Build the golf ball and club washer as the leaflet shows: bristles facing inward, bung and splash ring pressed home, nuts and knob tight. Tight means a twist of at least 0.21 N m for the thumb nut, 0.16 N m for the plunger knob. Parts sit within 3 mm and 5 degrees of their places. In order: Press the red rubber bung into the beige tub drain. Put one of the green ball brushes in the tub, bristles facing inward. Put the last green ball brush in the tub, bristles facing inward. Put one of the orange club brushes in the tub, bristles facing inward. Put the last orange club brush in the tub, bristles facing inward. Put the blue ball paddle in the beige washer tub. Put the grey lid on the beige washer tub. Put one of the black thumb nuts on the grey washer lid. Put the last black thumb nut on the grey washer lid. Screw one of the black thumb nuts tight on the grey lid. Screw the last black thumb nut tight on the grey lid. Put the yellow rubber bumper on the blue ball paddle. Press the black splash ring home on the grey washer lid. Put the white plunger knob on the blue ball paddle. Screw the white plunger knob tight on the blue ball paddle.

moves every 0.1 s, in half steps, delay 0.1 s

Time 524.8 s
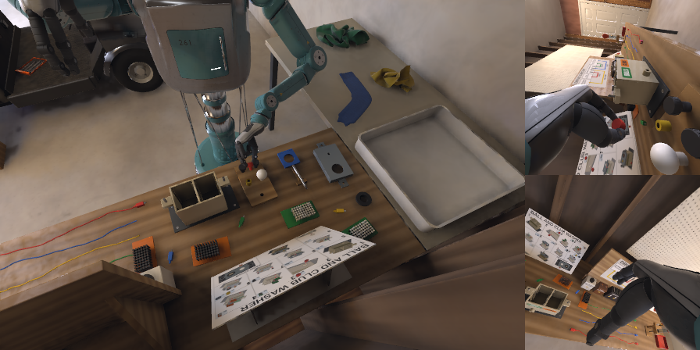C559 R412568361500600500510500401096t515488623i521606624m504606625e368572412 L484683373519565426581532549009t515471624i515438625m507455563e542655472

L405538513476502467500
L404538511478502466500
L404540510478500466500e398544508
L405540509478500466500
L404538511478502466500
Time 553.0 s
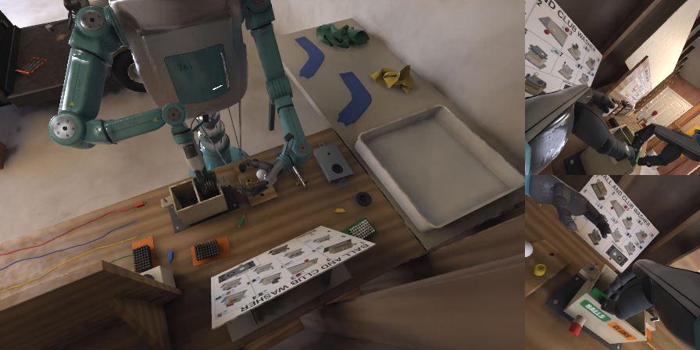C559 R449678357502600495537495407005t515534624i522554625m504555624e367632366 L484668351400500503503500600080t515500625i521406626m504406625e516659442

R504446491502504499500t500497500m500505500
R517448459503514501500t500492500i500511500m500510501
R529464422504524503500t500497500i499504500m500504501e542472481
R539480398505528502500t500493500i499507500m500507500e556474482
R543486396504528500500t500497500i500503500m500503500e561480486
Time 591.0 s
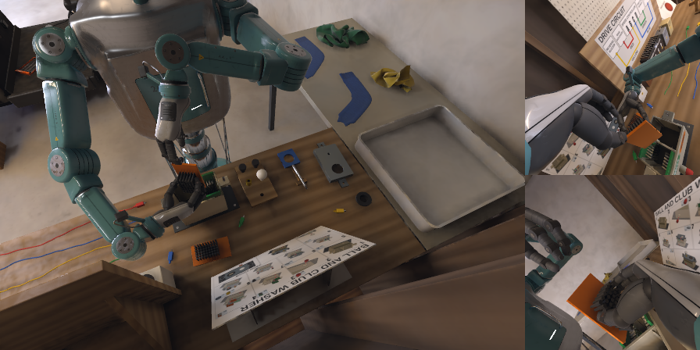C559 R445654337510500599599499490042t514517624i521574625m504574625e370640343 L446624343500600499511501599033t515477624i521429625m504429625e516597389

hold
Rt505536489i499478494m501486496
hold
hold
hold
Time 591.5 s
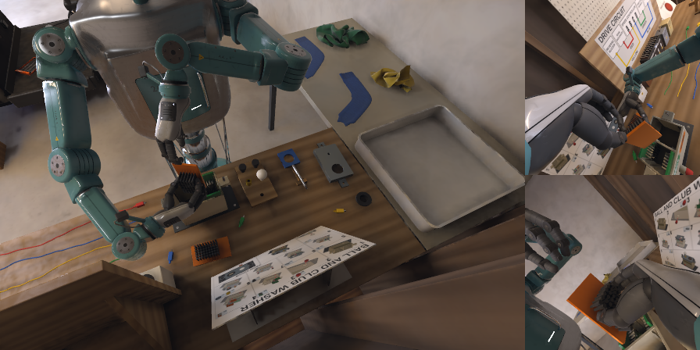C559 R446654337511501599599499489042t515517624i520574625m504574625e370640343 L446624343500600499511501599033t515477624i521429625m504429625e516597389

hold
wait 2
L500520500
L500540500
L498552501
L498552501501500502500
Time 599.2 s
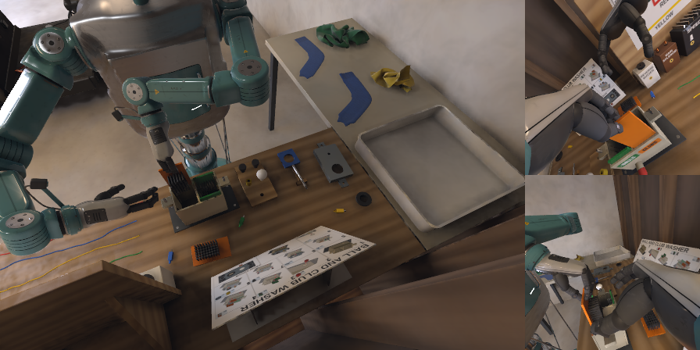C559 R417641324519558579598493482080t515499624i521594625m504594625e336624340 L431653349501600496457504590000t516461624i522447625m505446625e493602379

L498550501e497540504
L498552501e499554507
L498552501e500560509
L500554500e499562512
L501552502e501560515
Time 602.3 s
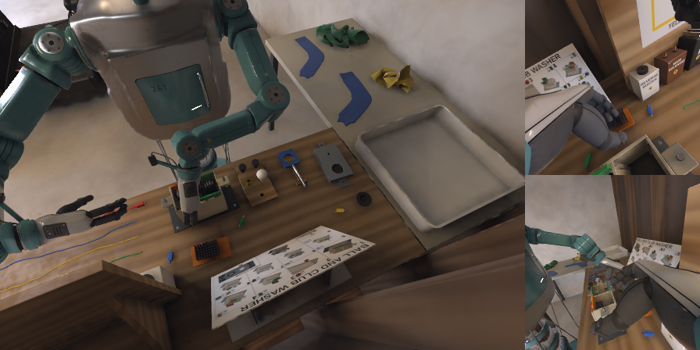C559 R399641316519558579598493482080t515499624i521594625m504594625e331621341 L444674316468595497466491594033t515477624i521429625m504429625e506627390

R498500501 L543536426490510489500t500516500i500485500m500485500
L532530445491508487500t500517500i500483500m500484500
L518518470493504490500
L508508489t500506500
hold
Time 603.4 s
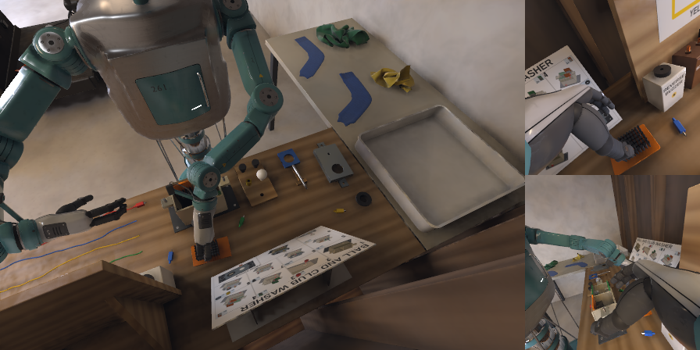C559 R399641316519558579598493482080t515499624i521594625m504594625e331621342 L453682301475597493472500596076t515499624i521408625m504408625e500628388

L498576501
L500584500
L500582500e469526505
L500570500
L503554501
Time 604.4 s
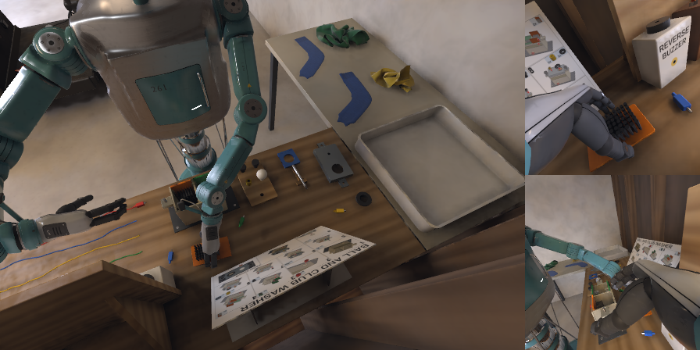C559 R399641316519558579598493482080t515499624i521594625m504594625e331621342 L453707301475597493472500596076t515499624i521408625m504408625e490637390

Lt500491500i500509500m500509500
Lt500487500i500513500m500512500
Lt500488500i500512500m500512500
Lt500489500i500512500m500512500
Lt500490500i500512500m500511500
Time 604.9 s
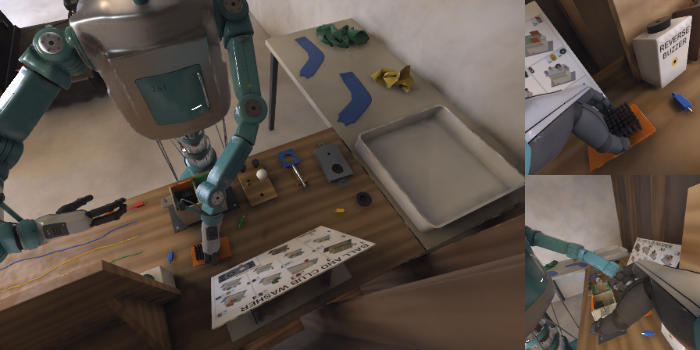C559 R399641316519558579598493482080t515499624i521594625m504594625e331621342 L453707301475597493472500596046t515484624i521423625m504424625e490637390

Lt500502500i500501500m500499500
Lt501488498i500506499m500501499
Lt502473494i499513497m500505498
Lt503465490i499521494m500511497
hold
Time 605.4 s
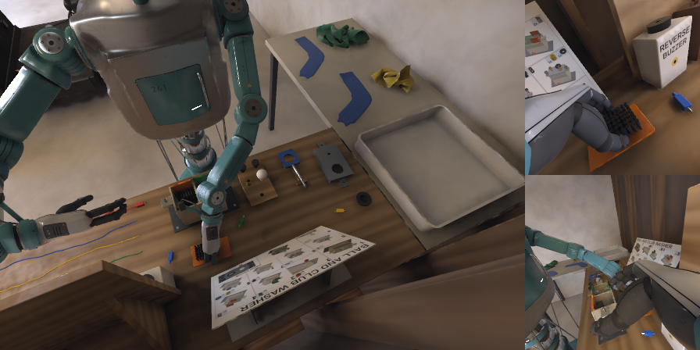C559 R399641316519558579598493482080t515499624i521594625m504594625e331621342 L453707301475597493472500596042t515482624i521425625m504425625e490637390

Lt503465489i500524493m501514496
hold
hold
hold
R507498501497504504500t501501500 L499474498
R513494504494510505500t501502500i500498500m500498500 L501446497
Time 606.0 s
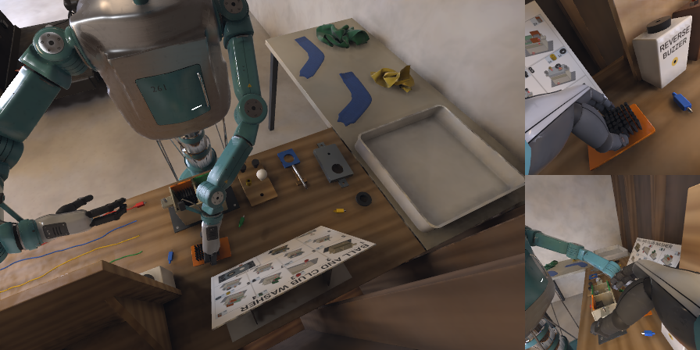C559 R399641316519559579598493482080t515499624i521594625m504594625e331621342 L453707301475597493472500596042t515482624i522426625m505425625e491637390

R519490510491514509500t500505501m500499500 L506420503499502498500
R523490513490516512500t500502500m500498500 L515408515497506495500e564464503
R524490512490518512500t500503500i500498500 L536414531492514489500e587462516
R524490512489520510500t500508500i500495501m500497500 L559430548489522483500
R527488513490520512500t499500500i500499500m501500500 L571444558489526479500
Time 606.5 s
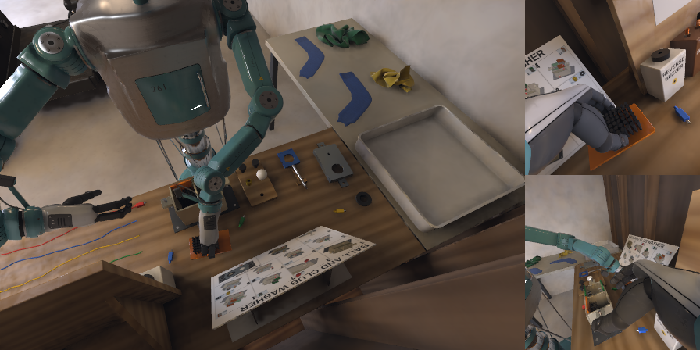C559 R405639318523567571595501469073t515504625i521592625m504592625e325618344 L459687305480598490479506598042t515482624i522426625m505425625e510629393

R527486513489520513500t500506500i500496500m500497500e480476506 L570448561487528475500
R527488513489518513500t500498500i500501500m500498500 L568450561487528475500
R525490514489518510500t500501500i499500500m500499500 L568450561486528478500
R526488516489520510500t500509500i500495500m500496500 L568452561486526478500e577458566
R525488514489520513500t500501500i500497500 L570452561487526475500t504465489
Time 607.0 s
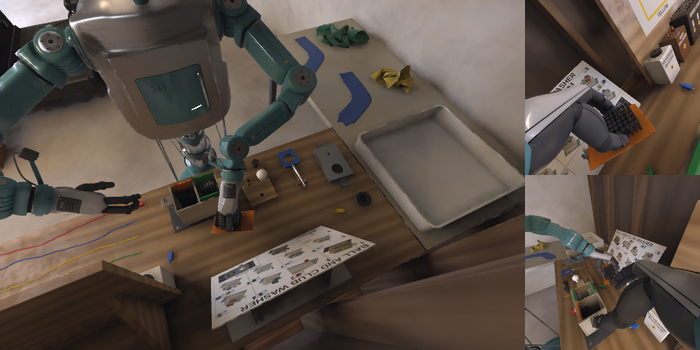C559 R411637321526575561589506454067t515507625i521590626m504590625e322614345 L475674319496598481503519598042t515482624i522426625m505425625e529623405

R527488513489518513500i500497500 L572452560487528475500
R527490513490518512500t500502500i500499500m500498500 L572454560488528477500
R527488513490520512500t500499500m500498500 L573452559488528477500
R527488513490520512500t500502500 L575452558485528476500
R527488513489518513500t501509499i500494499m500496499 L571456558485526476500
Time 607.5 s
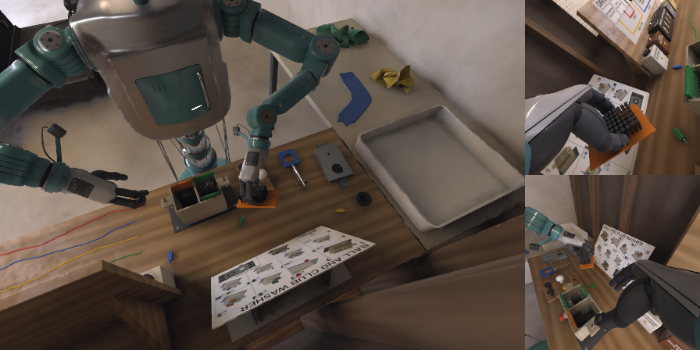C559 R418634324527583548578511438059t515511625i521585626m504585625e322611344 L494661334511594468531528591042t515482624i522426625m505425625e545611426

R527488513489518513500t500501500i500497500m500497500 L563458555485526476500e525454591
R527488513489518513500t500500499i500499500 L548462549485526476500
R527490513490520512500t500498500i500499500m500498500 L533466541485526476500
R529490512490520512500t500503500i500497500m500499500 L514476536485524476500
R529490512489518513500t500508500i500495500m500498500 L500482530484524477500
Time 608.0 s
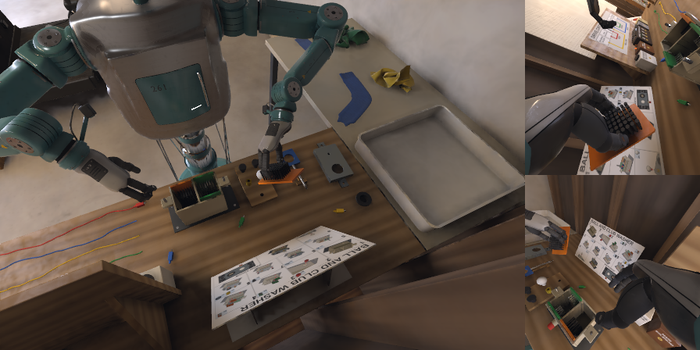C559 R426631327524591534563512423052t515514624i521581625m504581625e331607338 L510649348521583449560530574042t515482624i522426625m505425625e551601451

R526488511489518513500t500501500i500499500m500499500 L480490522484524477500
R527488513490520512500t500505500i500496500m500496500 L462496513483522475500
R527488513490520512500t500498500i500499500m500497500 L441504504481522476500
R527490513489518513500t500499500i500498500 L426510496479522477500
R527490513489518513500t500499500m500498500 L409516491479522477500
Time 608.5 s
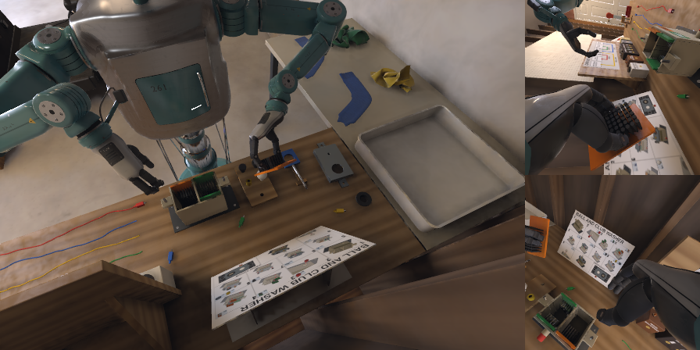C559 R433629330518596522547511413044t515518624i521577626m504577625e344603332 L500648351525568432580525555042t516482624i522426625m505425625e551605451

R528490515489518513500t500501500i500498500m500497500 L397520488479520477500
R527488513489518513500t500504500i500497500m500499500 L392522487479520477500t505465489
R527490513489518513500t500502500m500498500e567466490 L393526486477520478500e470558416
R530490514489518513500t500503500i500497500e567458494 L396526482477522478500
R530490514490520512500t500508499i500494499m500496500e565448500 L398526481479520477500
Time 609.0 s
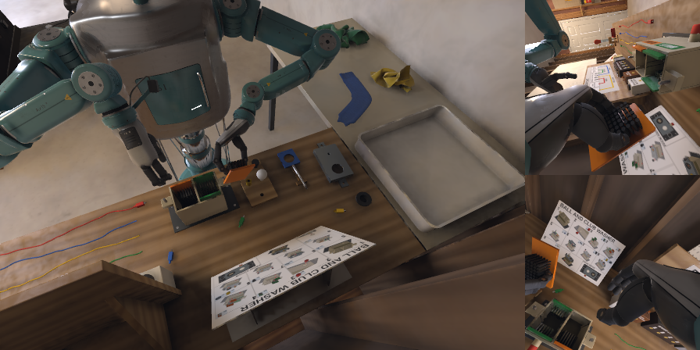C559 R440626333510599509531506405039t515520624i521574626m504575625e362595329 L474653347523548415593515534042t518482624i522426625m505426625e544620430

R527492513490518512500t500501500i500499500m500499500e562442506 L396524482479520477500
R524494512490516512500t500505499i500496499m500498499e557448509 L398524486480520479500
R521494509493514508500t500498500i500501500m500499500e548458511 L413522489484518481500t501464489
R514494506494510505500e532468510 L436516490486514487500
R506496503 L464510496492508493500
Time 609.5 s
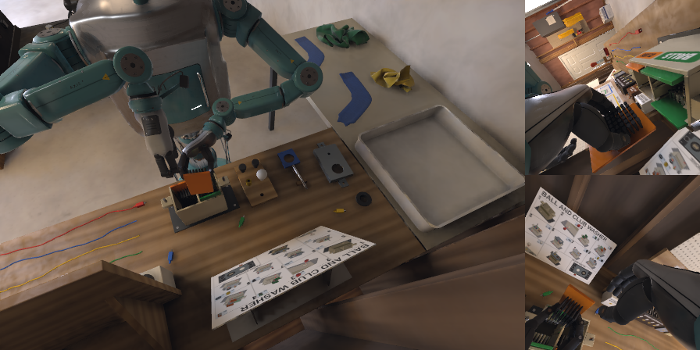C559 R446624335501600500516500401031t515524624i521570625m504572625e375583331 L448658342516528405599502517042t518482624i522426625m505426625e531631413

hold
L498500501
hold
R502500499
hold
hold
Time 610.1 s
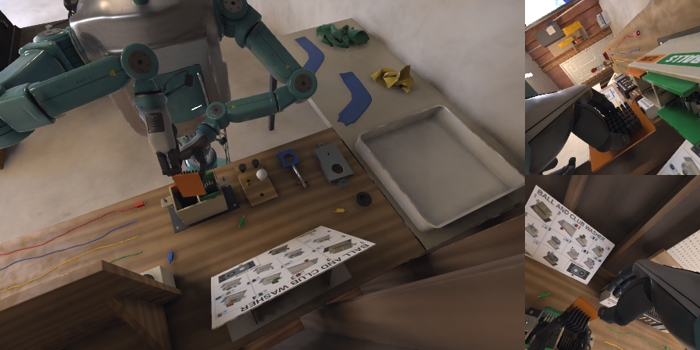C559 R447624335500600499515499401033t515523624i521571625m504572625e376582331 L445659342514526404599500515042t517482624i522426625m505426625e530632413

hold
R500520500502500504500e499498498
R499542498e501494502
R500552500502498504500e501494502
R501548502502496504500e504494503 Lt501464489m500512497
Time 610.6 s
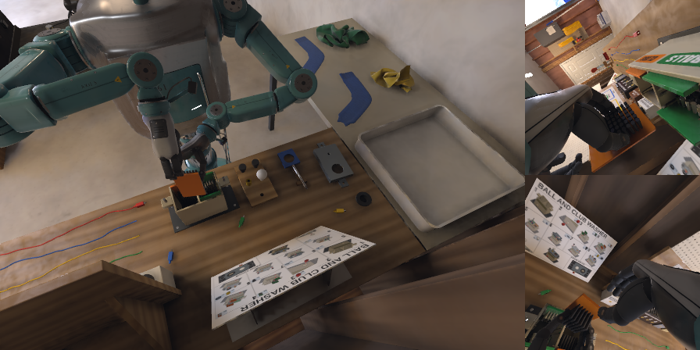C559 R447631335498600500516501401033t515523624i521571625m504572625e376582332 L445659342514526404599500515042t517482624i522426625m505426625e530632413

R503542501e507502501
R502536499e506506499
R501532497e506516499
R501526497500500500500e504514498
R500516500e504508500
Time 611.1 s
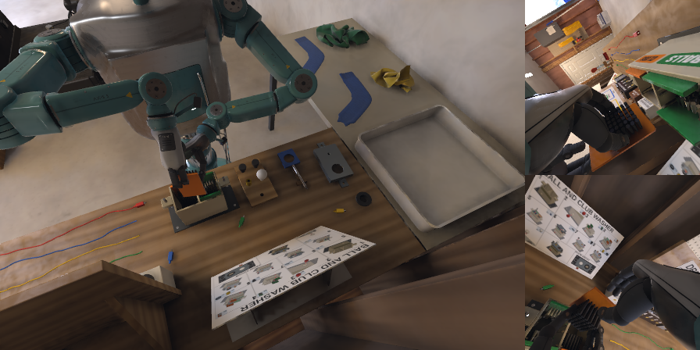C559 R447640335497600501517502401033t515523624i521571625m504571625e377584331 L445659342514526404599500515042t516482624i522426625m505425625e530632413

Re503502501
hold
Rt500501500i500499500m500497500
Rt500504500i500496500m500495500
Rm500495500
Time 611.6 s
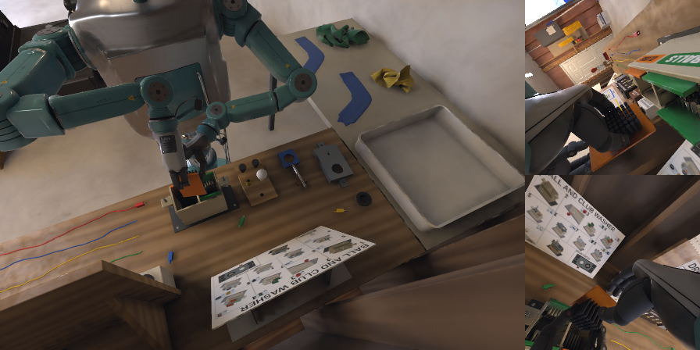C559 R447641335497600501517502401030t515524624i521569625m504569625e377584331 L445659342514526404599500515042t516482624i522426625m505425625e530631413

Ri500496500m500495500
Rt500503500i500496500m500495500
Ri500496500m500495500
Rt500503500i500496500m500495500
Rt500503500i500496500m500495500
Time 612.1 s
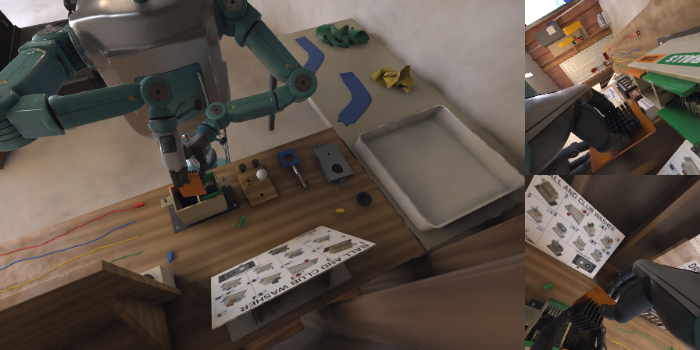C559 R447641335497600501517502401018t516528624i521563625m504561625e377584331 L445659342514526404599500515042t516482624i522426625m505425625e530631413

Rt500503500i500496500m500495500
Rt499503500i500496500m500495500
Rt499504500i500496500m500495500
Ri500496500m500495500
Rt500504500i500496500m500500499
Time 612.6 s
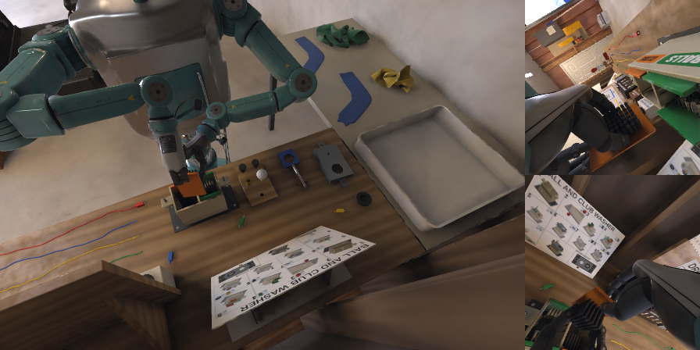C559 R447641335497600501517501401007t515533624i521557625m504554626e377584331 L445659342514526404599500515042t516482624i522426625m505425625e530631413

Rt500504500i500495500m500501499
Rt500504500i500495500
Rt501500500i500499500
Rt501512496i500492496m500496498
Rt503524490i499484492m500492497
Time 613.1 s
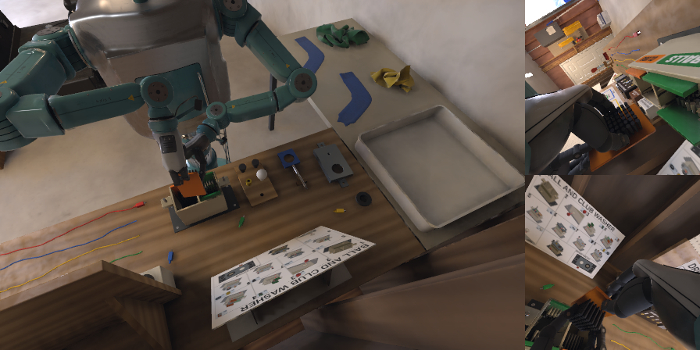C559 R447641335497600501517501401003t515536624i521554626m504554625e377584331 L445659342514526404599500515042t516482624i522426625m505425625e530632413

Rt504532484i498479489m501489495
hold
Ri497478489m500489495
hold
hold
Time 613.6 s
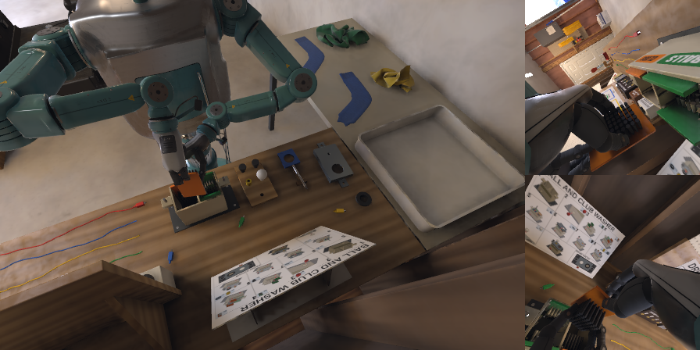C559 R447641335497600501517501401000t515538623i521553625m503553625e377584331 L445659342514526404599500515042t516482624i522426625m505425625e530632413

R500500500
Lt500481496i499512497m500507498
L500500500t499500500i500501500m500501500
Lt500501500i500499500m500499500
L501500502t500501500i500498500m500498500
L499498503t500501500i500498500m500498500
L500498504t500502500i500497500m500497500
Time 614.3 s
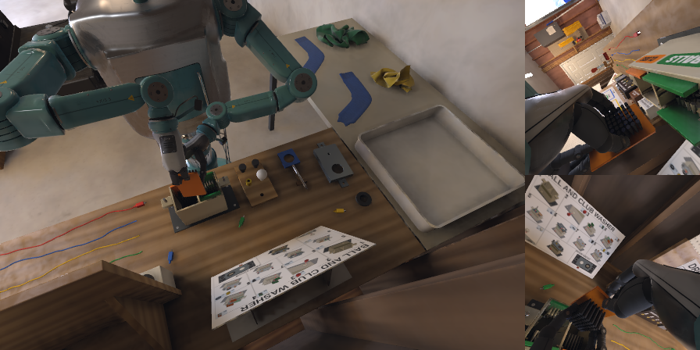C559 R447641335497600501517501401000t515538624i521553625m502552625e377584331 L445659342514526404599500515047t516485625i522424625m505423625e530632413

L498494517t500507500i500492500m500492500
L494490544t500511500i499487500m500487500
L509482552500504504500t500514500i499485500m499484500
L545476535499510512500m499490500
R496502497500496500500 L580476510499514519500t500505500i500496500
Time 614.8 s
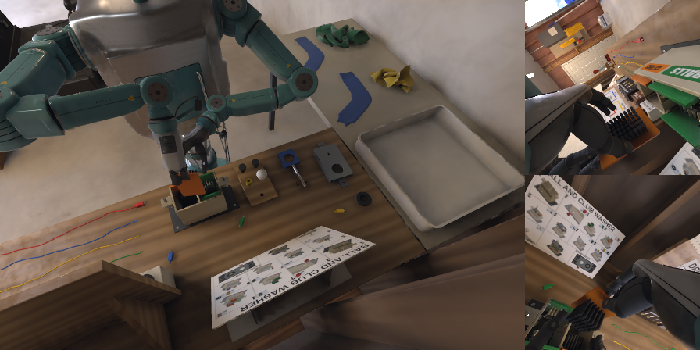C559 R447641335497600501517502401000t515538624i521553625m502552625e377584331 L446656350511526404599503513076t516498625i521408626m504407626e536630421

R487510493500488500500 L599480491499516519500
R475516486499480498500t503531485m503489494 L603496494499512512500
R466520482500474496500 L600514514499504503500
R468520483500474496500 L590528534501494493500
R476518488498478496500 L584538549501486484500e512486588
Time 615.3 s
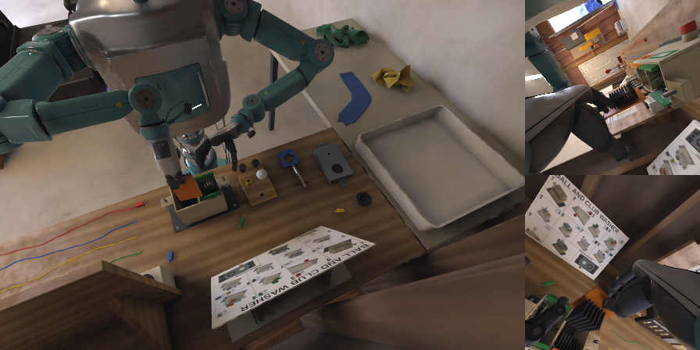C559 R441645332499600500532501405000t515538624i521552625m505553625e364587330 L471655352501527404599512504081t516501625i521406626m504405625e546625449

R486512494499486498500 L571538549500486482500e507482571
R494506497 L555534541499488485500
L536522526500490491500
L517510511
hold
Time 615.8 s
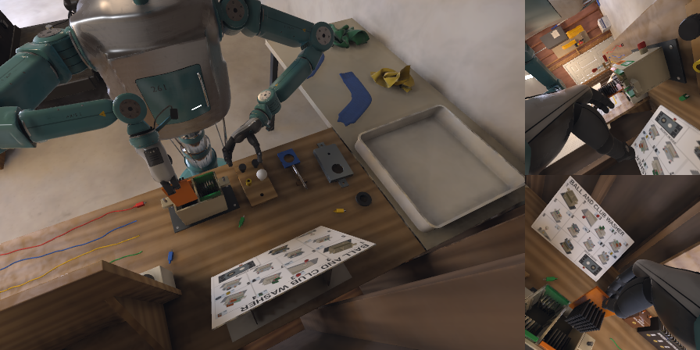C559 R439647331500600500540500408000t515538624i521552625m506553625e360589330 L486663362514526404599501514081t516501625i521406626m504405625e547622462

hold
R500500500
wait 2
R500502500
R500506500496502502500
R500510500495502503500
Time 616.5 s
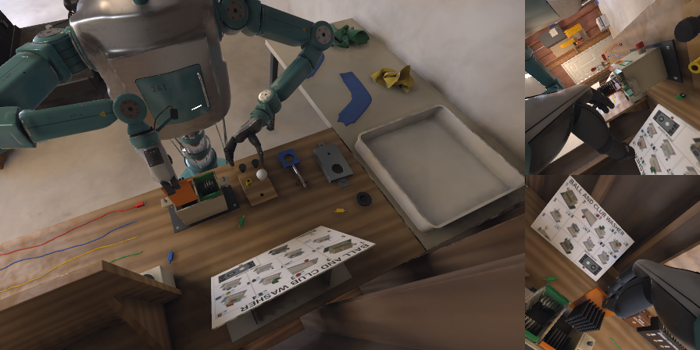C559 R439647331500600500540500408000t515538624i521552625m506553625e361589330 L487663362514526404599501515081t516501625i521406626m504405625e547622462

R500510500495502503500
R502510499496502502500
R501510502
R501510502498502501500
R500510500t504531485i498479489
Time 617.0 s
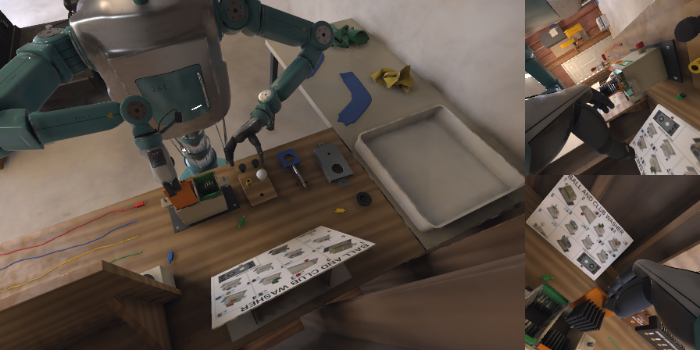C559 R439650331498600496538497408000t515538624i521552625m506553625e363590330 L487663362514526404599501515081t516501625i521406626m504405625e547622462

R500510500
R500510500
R500508500
hold
hold
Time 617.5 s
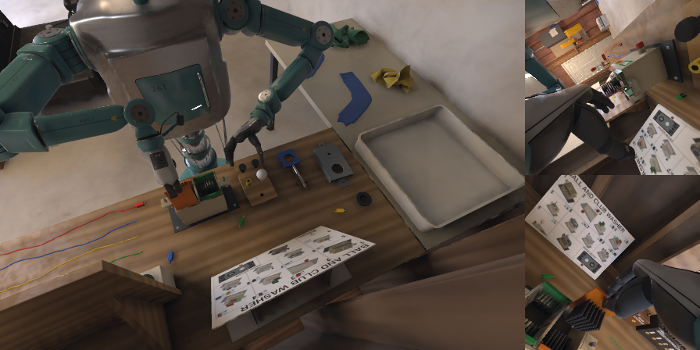C559 R439652331497600496538497407000t515538624i521552625m506553625e363592329 L487663362514526404599501515081t516501625i521406626m504405625e547622462

hold
R498522501e502506499
R498542501e506518499
R500552500e506528499
R500552500e506530499 L500500500
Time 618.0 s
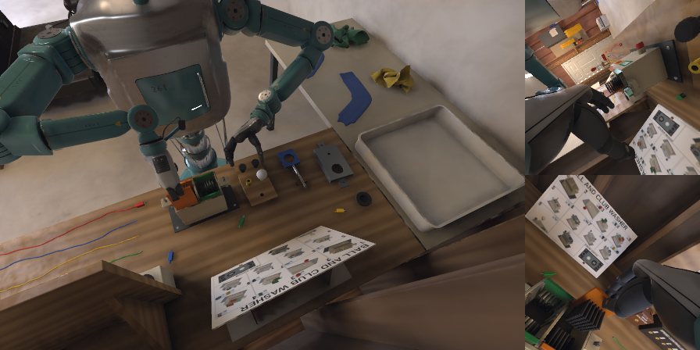C559 R439659331497600496538497407000t515538624i521552625m506553625e364595329 L487662362514526404599501515081t516501625i521406626m504405625e547622462

R500552500e506530499
R501554502e506528499
R502552499e507530501
R500550500
R500542500
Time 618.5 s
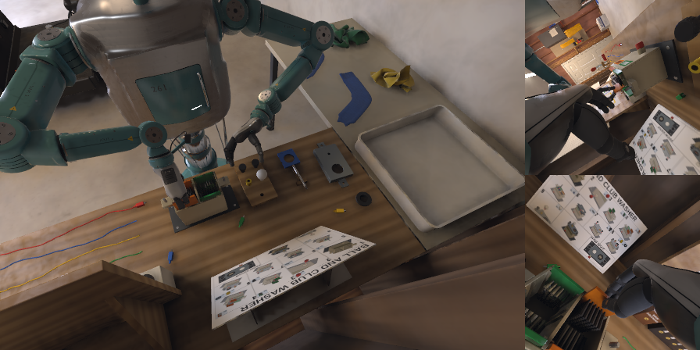C559 R439673331497600496538497407000t515538624i521552625m506553625e366603329 L487663362514526404599501515081t516501625i521406626m504405625e547622462

R499532498
R498522501
R498516501
R500510500
hold
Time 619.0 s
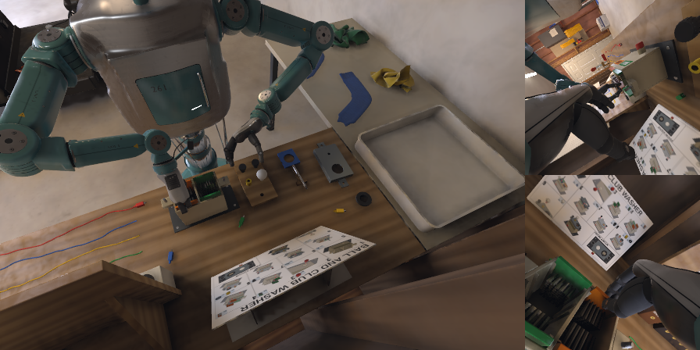C559 R439678330498600495538496407000t515538624i521552625m506553625e366607330 L487662362514526404599500515081t516501625i521406626m504405625e547622462

hold
Rt504524490i499485493m499491495 L513506504510498502500i500499500
R499502503t501509497i500495498m500497498 L527510508523496506500m500499500
Rt500499500i499501500m501500500 L539514509531496508500
R501500502i498501500m501501500 L544516511534494509500t500501500i500499500
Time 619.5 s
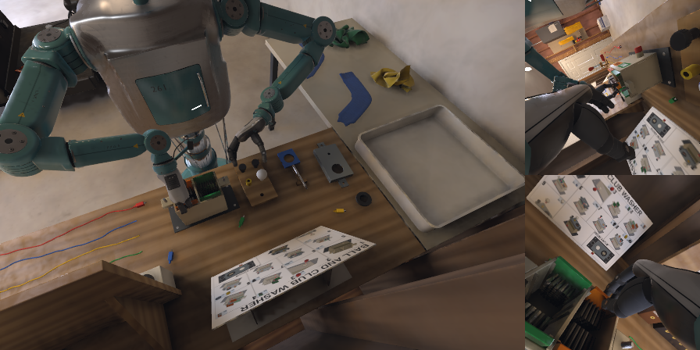C559 R439678330498600495538497407002t516536624i522553625m506554625e366607330 L491665363515539409599502517082t516501625i521405626m504405625e549616462

Rt500499500i499502500m500502500 L544516511532494510500
R498498501t500498500i499502500m500502500 L540514511530494509500
R500496500t500495500i500507500m500506500 L536514508529494508500m500499500
R500490500t500489500i500514500m499511500 L534512509529496508500
R500484500t500492500m499511500 L536512508527496508500
